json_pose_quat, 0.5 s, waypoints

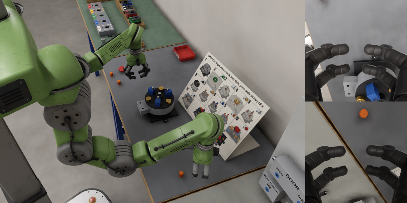R 425 -399 99, 0 0 -100, 76 65 0, 29, tips 18 -23 130, 18 23 131, -18 23 131, -18 -22 130. L 578 181 111, 0 0 -100, 91 -42 1, 21, tips 19 18 130, 18 -18 130, -18 -18 130, -18 18 130. Base. Camera -75 -721 1012, 46 55 -70, 76 -65 -1
{"right": {"position": [0.425, -0.399, 0.099], "rotation": [0.002, -0.418, -0.908, 0.000], "gripper": 0.029, "thumb": [0.018, -0.023, 0.130], "index": [0.018, 0.023, 0.131], "middle": [-0.018, 0.023, 0.131], "ring": [-0.018, -0.022, 0.130]}, "left": {"position": [0.578, 0.181, 0.111], "rotation": [0.003, 0.841, 0.540, 0.000], "gripper": 0.021, "thumb": [0.019, 0.018, 0.130], "index": [0.018, -0.018, 0.130], "middle": [-0.018, -0.018, 0.130], "ring": [-0.018, 0.018, 0.130]}, "base": [0.000, 0.000, 0.000]}

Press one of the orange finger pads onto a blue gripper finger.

{"right": {"position": [0.425, -0.398, 0.099], "rotation": [0.001, -0.418, -0.908, 0.000], "thumb": [0.018, -0.023, 0.131], "middle": [-0.018, 0.023, 0.130], "ring": [-0.018, -0.022, 0.131]}, "left": {"position": [0.540, 0.270, 0.052], "rotation": [0.000, 0.848, 0.529, 0.001], "index": [0.018, -0.019, 0.130], "middle": [-0.018, -0.018, 0.129]}}
